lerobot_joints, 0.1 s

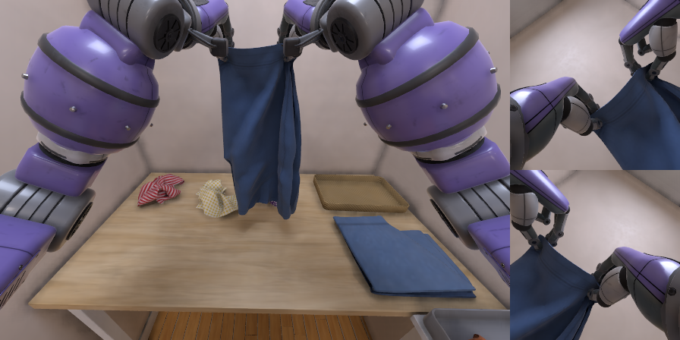R joints 105 25 -40 104 22 -71 32, 640 -70 1362, 81 9 -59, 55 24 80, 1, tips 16 40 123, 24 55 126, 6 56 125, -10 43 56. L joints 103 22 -36 104 21 -73 28, 638 65 1362, 80 -9 -59, -55 26 -79, 0, tips 16 -41 124, 23 -55 126, 6 -53 125, -10 -43 56. Torso joints 444. Base. Head 0 32. Camera 170 -1 1351, 85 0 -52, 0 -100 0
{"right_j1.pos": 105.0, "right_j2.pos": 25.2, "right_j3.pos": -39.6, "right_j4.pos": 103.5, "right_j5.pos": 22.1, "right_j6.pos": -71.2, "right_j7.pos": 31.6, "right_grip.pos": 1, "right_thumb_x.pos": 16.1, "right_thumb_y.pos": 39.7, "right_thumb_z.pos": 122.9, "right_index_x.pos": 24.1, "right_index_y.pos": 55.4, "right_index_z.pos": 125.8, "right_middle_x.pos": 6.3, "right_middle_y.pos": 55.8, "right_middle_z.pos": 124.6, "right_ring_x.pos": -10.4, "right_ring_y.pos": 43.2, "right_ring_z.pos": 55.5, "left_j1.pos": 103.1, "left_j2.pos": 22.4, "left_j3.pos": -36.2, "left_j4.pos": 103.6, "left_j5.pos": 21.1, "left_j6.pos": -72.5, "left_j7.pos": 27.7, "left_grip.pos": 0, "left_thumb_x.pos": 15.6, "left_thumb_y.pos": -40.6, "left_thumb_z.pos": 123.5, "left_index_x.pos": 23.1, "left_index_y.pos": -54.5, "left_index_z.pos": 125.6, "left_middle_x.pos": 5.9, "left_middle_y.pos": -53.1, "left_middle_z.pos": 124.6, "left_ring_x.pos": -10.1, "left_ring_y.pos": -43.0, "left_ring_z.pos": 55.5, "t1.pos": 444.4, "forward.pos": 0.0, "left.pos": 0.0, "turn_left.pos": 0.0, "pan.pos": 0.0, "tilt.pos": 31.6}

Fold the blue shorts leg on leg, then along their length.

{"right_j1.pos": 105.1, "right_j2.pos": 24.8, "right_j3.pos": -39.6, "right_j4.pos": 101.1, "right_j5.pos": 22.1, "right_j6.pos": -69.2, "right_j7.pos": 30.7, "right_grip.pos": 0, "right_thumb_x.pos": 17.7, "right_thumb_y.pos": 57.7, "right_thumb_z.pos": 115.4, "right_index_x.pos": 20.7, "right_index_y.pos": 42.8, "right_index_z.pos": 120.2, "right_middle_x.pos": 5.4, "right_middle_y.pos": 47.2, "right_middle_z.pos": 119.7, "right_ring_x.pos": -10.3, "right_ring_y.pos": 42.6, "right_ring_z.pos": 56.1, "left_j1.pos": 103.3, "left_j2.pos": 21.5, "left_j3.pos": -36.5, "left_j4.pos": 101.0, "left_j5.pos": 20.5, "left_j6.pos": -70.6, "left_j7.pos": 27.1, "left_grip.pos": 0, "left_thumb_x.pos": 17.1, "left_thumb_y.pos": -59.6, "left_thumb_z.pos": 115.1, "left_index_x.pos": 20.7, "left_index_y.pos": -41.9, "left_index_z.pos": 120.4, "left_middle_x.pos": 5.3, "left_middle_y.pos": -44.3, "left_middle_z.pos": 120.1, "left_ring_x.pos": -10.1, "left_ring_y.pos": -42.5, "left_ring_z.pos": 56.0, "t1.pos": 444.5, "forward.pos": -10.2, "left.pos": 1.6, "turn_left.pos": 0.1, "pan.pos": 0.0, "tilt.pos": 31.6}
